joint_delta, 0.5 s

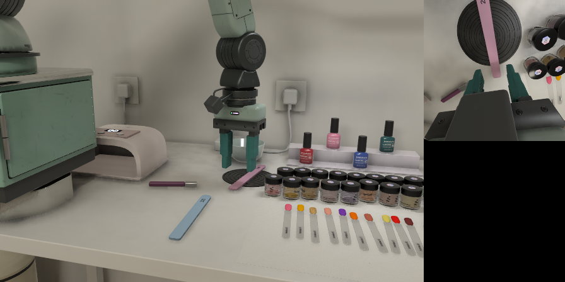R joints -22 53 10 111 -26 18 -27, 385 185 50, 0 0 -100, 98 -19 0, 44. Camera 535 -553 282, -26 93 -24, 96 27 0

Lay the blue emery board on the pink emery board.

R609454455650407386397500
